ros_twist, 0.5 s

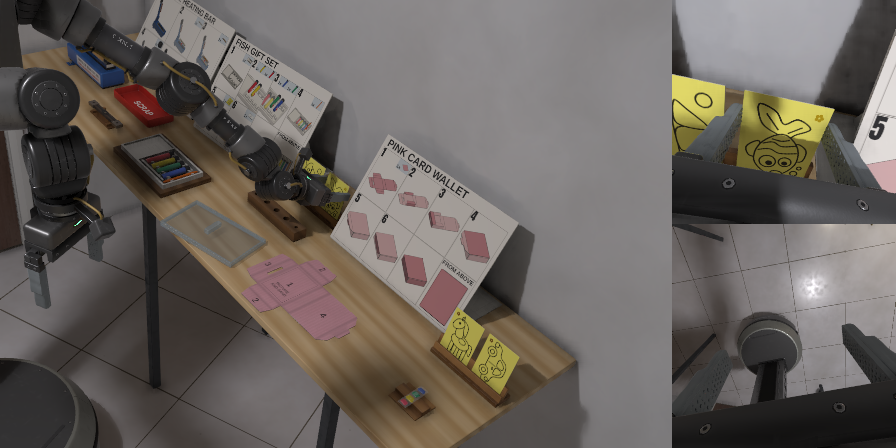R 578 -257 431, 0 0 -100, 0 -100 0, 110. L 667 633 96, 43 83 -36, 89 -46 0, 79. Base. Camera 1199 -946 1226, -25 76 -60, 91 39 11

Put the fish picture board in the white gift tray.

right_twist: {linear: {x: 0.000, y: 0.000, z: 0.000}, angular: {x: 0.00, y: 0.00, z: 0.00}}
right_gripper: {position: 0.110}
left_twist: {linear: {x: -0.021, y: -0.026, z: 0.054}, angular: {x: -0.01, y: 0.01, z: 0.00}}
left_gripper: {position: 0.069}
cmd_vel: {linear: {x: 0.000, y: 0.000}, angular: {z: 0.000}}
